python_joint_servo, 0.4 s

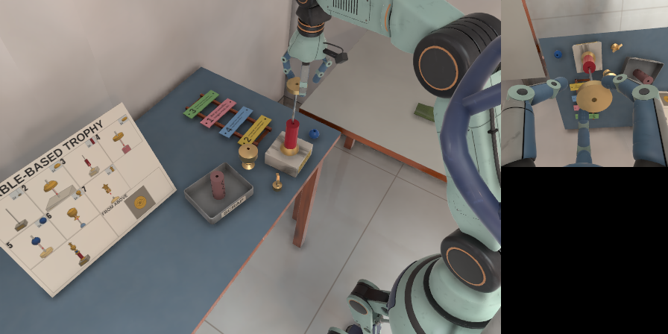R joints 22 19 76 4 76 -79, 484 -190 307, 0 0 -100, 55 84 0, 57, tips 0 -35 146, 33 17 146, -33 17 146. Torso joints 230. Base. Camera 131 526 976, 36 -49 -79, -81 -59 0
arm.servo_j([0.385, 0.327, 1.332, 0.062, 1.328, -1.387])
arm.gripper.move(0.057)
arm.move_thumb(0.000, -0.035, 0.146)
arm.move_index(0.033, 0.017, 0.146)
arm.move_middle(-0.033, 0.017, 0.146)
torso.move(0.230)
base.move(0.000, 0.000, 0.000)

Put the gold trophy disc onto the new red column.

arm.servo_j([0.384, 0.332, 1.356, 0.063, 1.299, -1.387])
arm.gripper.move(0.042)
arm.move_index(0.028, 0.016, 0.145)
arm.move_middle(-0.028, 0.016, 0.146)
